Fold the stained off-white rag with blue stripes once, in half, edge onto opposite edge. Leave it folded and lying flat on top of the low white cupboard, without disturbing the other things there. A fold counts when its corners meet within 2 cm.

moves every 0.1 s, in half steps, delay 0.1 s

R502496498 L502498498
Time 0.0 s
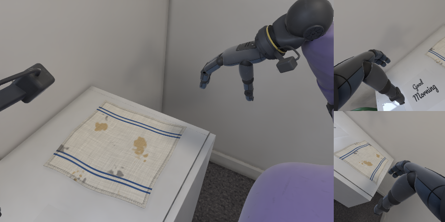C542 R534586366501600500411501545083t517489604i526592607m507592607e609593365 L447561288501600499589499455083t517511604i526408607m507408607e446534205

hold
R500498498
R496498499498500502500
R490498502e493502505
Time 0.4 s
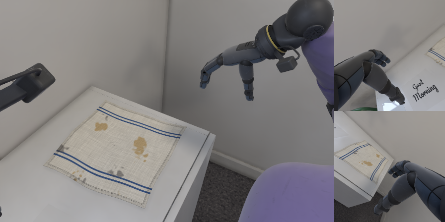C542 R533586366501600500411501545083t517489604i526592607m507592607e609593365 L447561288501600499589499455083t517511604i526408607m507408607e446534205

R486500502496498503500e489504506
R485500505494498503500e489504506
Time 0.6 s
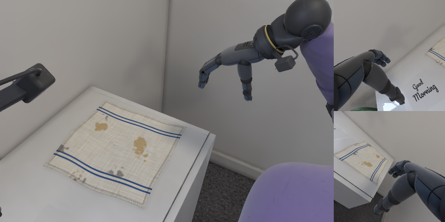C542 R532586366500600499411500545083t517489604i526592607m507592607e608593365 L447561288501600499589499455083t517511604i526408607m507408607e446534205

R481502505493498505500e487504504 L501496496
R477502506493498505500e485506505
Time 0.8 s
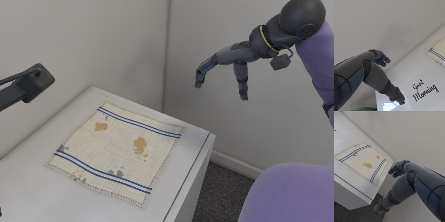C542 R530587367499600497410500544083t517489604i526592607m507592607e607594366 L447561288501600499589499455083t517511604i526408607m507408607e446534205

R473504506493498505500e481504507
R469504507493498505500e479506507
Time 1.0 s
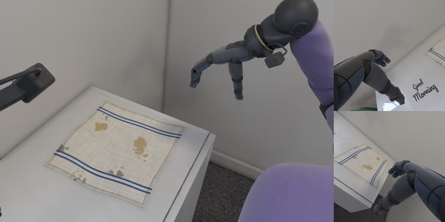C542 R528587368497600494410500544083t517489604i526592607m507592607e605595366 L447561288501600499589499455083t517511604i526408607m507408607e446534205

R465506510493498505500e475506508
R463506510493496505500e475506508
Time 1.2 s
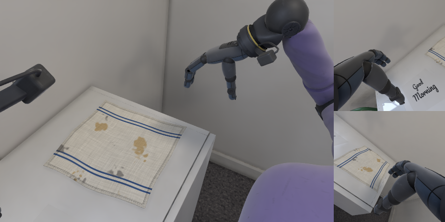C542 R524588369495599491410500543083t517489604i526592607m507592607e603596367 L447561288501600499589499455083t517511604i526408607m507408607e446534205

R459510509491496506500e473506508
R455510509491496506500e469504511
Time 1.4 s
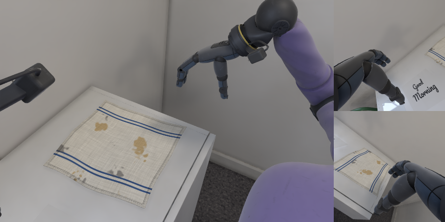C542 R520589370494599488409500542083t517489604i526592607m507592607e600596368 L447561288501600499589499455083t517511604i526408607m507408607e446534205

R453510510493496505500e467504511
R451512510493498505500e465502510
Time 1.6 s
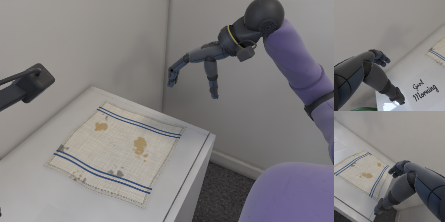C542 R515591371492598484409499540083t517489604i526592607m507592607e597597369 L447561288501600499589499455083t517511604i526408607m507408607e446534205

R449512508494498503500e465500510
R446514507496496503500e461498510
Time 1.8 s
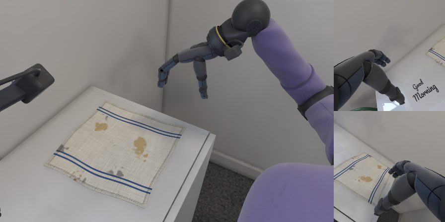C542 R509592373491598481408499540083t517489604i526592607m507592607e593597370 L446561288501600499589499455083t517511604i526408607m507408607e446534205

R446514507496496503500
R446516507
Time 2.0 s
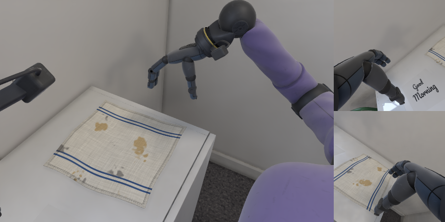C542 R504594374491597479408500538083t517489604i526592607m507592607e589597371 L447561288501600499589499455083t517511604i526408607m507408607e446534205

R446516507498498500500e461492510
R446516507500496500500e461488510
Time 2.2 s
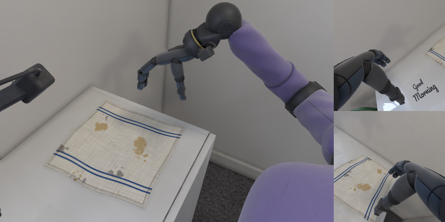C542 R498596375491597478407500538083t517489604i526592607m507592607e585597372 L446561288501600499589499455083t517511604i526408607m507408607e446534205

R449514510502498500500e463488510
R451516508504498499500e463488508
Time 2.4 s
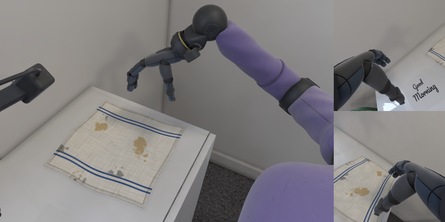C542 R492598376491597477407500536083t517489604i526592607m507592607e581595374 L446561288501600499589499455083t517511604i526408607m507408607e446534205

R455516509506500499500e465486508
R459514511508500497500e467484507
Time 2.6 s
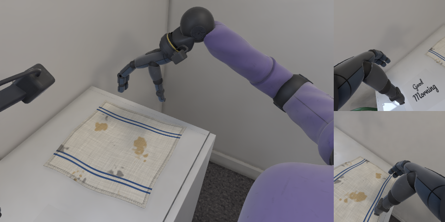C542 R486601378492597478407501536083t517489604i526592607m507592607e577593375 L446561288501600499589499455083t517511604i526408607m507408607e446534205

R461514512508500497500e466482505
R462512514508500499500e468482505
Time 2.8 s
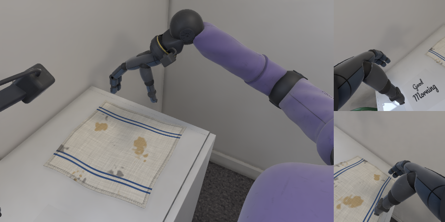C542 R482603379494598480407501536083t517489604i526592607m507592607e574591375 L447561288501600499589499455083t517511604i526408607m507408607e446534205

R468512515510500496500e470482505
R472512515510500496500e472482505
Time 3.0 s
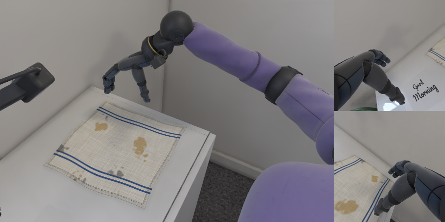C542 R477605381494598483407501536083t517489604i526592607m507592607e571589376 L447561288501600499589499455083t517511604i526408607m507408607e446534205

R474508516510500498500e474482504
R479506518510502498500e474484502
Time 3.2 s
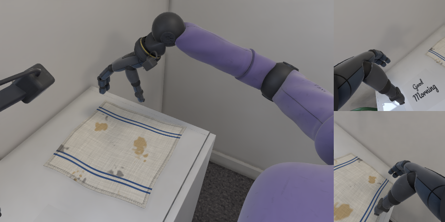C542 R474606383496599487407501536083t517489604i526592607m507592607e568587377 L446561288501600499589499455083t517511604i526408607m507408607e446534205

R483504517510502496500e478484502
R486502516510502496500e482482501
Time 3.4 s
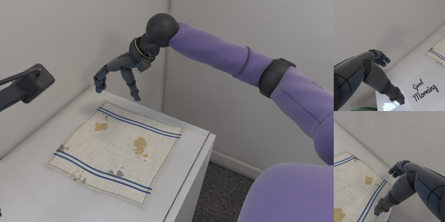C542 R472608386497599490407501536083t517489604i526592607m507592607e566585377 L447561288501600499589499455083t517511604i526408607m507408607e446534205

R488502516510502498500e484486501
R490500516508502499500e486488500
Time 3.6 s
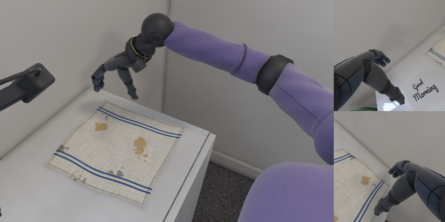C542 R470608388499600493407501537083t517489604i526592607m507592607e564583377 L447561288501600499589499455083t517511604i526408607m507408607e446534205

R494500511508500499500e486488502
R495498509506500499500
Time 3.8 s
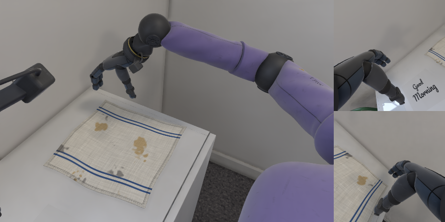C542 R469609390499600496407500538083t517489604i526592607m507592607e563581377 L447561288501600499589499455083t517511604i526408607m507408607e446534205

R497498507504500499500
R498496502
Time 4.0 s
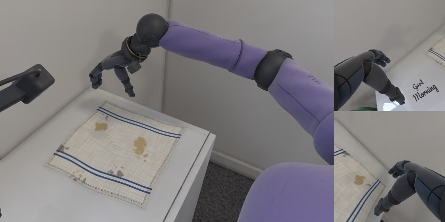C542 R468609392500600499407500538083t517489604i526592607m507592607e563580378 L446561288501600499589499455083t517511604i526408607m507408607e446534205

hold
hold
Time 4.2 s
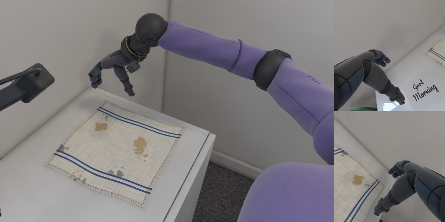C542 R468609392500600500407500538083t517489604i526592607m507592607e562580377 L447561288501600499589499455083t517511604i526408607m507408607e446534205

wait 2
R501494496
R503494495
hold
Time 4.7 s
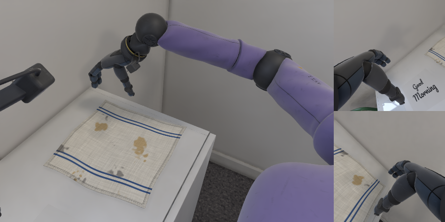C542 R468609392500600500407500538083t517489604i526592607m507592607e562580377 L447561288501600499589499455083t517511604i526408607m507408607e446534205

hold
hold
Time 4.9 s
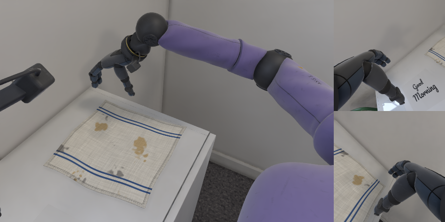C542 R468609392500600500407500538083t517489604i526592607m507592607e563580378 L447561288501600499589499455083t517511604i526408607m507408607e446534205

R498504500502502500500t500511501i500488500m500488500
R496514503
R493524505t500513501i500489500m500489500
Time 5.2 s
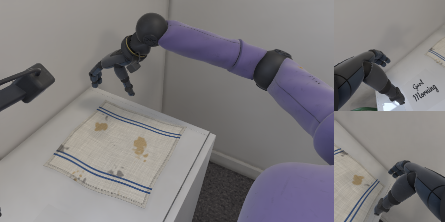C542 R468609393500600500408500538083t517491605i526590607m507590607e562580377 L447561288501600499589499455083t517511604i526408607m507408607e446534205

R491530508t500512500i500489500m500489500
R491534508500502500500t500513500i500488500m500488500
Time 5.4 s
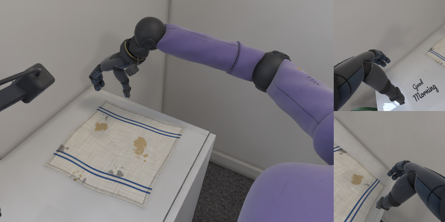C542 R467612393500600500408500538065t517500606i526581607m507581607e562581377 L447561288501600499589499455083t517511604i526408607m507408607e446534205

R491534510t500512500i500488500m500488500
R491532508500502500500t500501500i500499500m500499500
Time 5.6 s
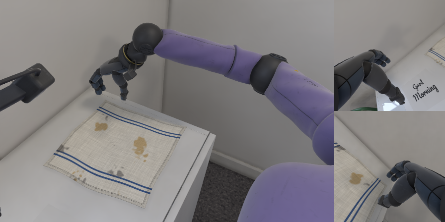C542 R466616395500600500408500539051t517507606i526574607m507574607e561583377 L447561288501600499589499455083t517511604i526408607m507408607e446534205

R493532505t500507499i500496499m500498499e485506496
R497526505t500502500i500495500m500495500
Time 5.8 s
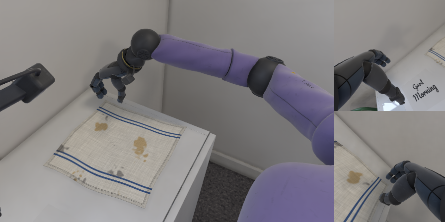C542 R465620396500600500408500540041t517512606i526569607m507569607e560585376 L447561288501600499589499455083t517511604i526408607m507408607e446534205

R498520502t500503500i500495500m500495500
R500520498t500501500i500498500m500499500
